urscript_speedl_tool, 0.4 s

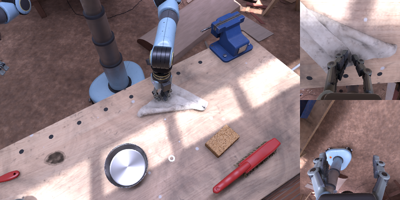R -753 646 603, 0 100 0, -96 0 28, 104. L -20 734 470, -5 100 -3, -90 -6 -43, 13. Camera 1626, -8 85 53, 100 9 0

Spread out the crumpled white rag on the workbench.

speedl(in_tool([0.000, 0.000, 0.000, 0.00, 0.00, 0.00]), a=5) # right
rq_move(0) # right
speedl(in_tool([0.000, -0.005, -0.005, 0.00, 0.00, 0.00]), a=5) # left
rq_move(241) # left
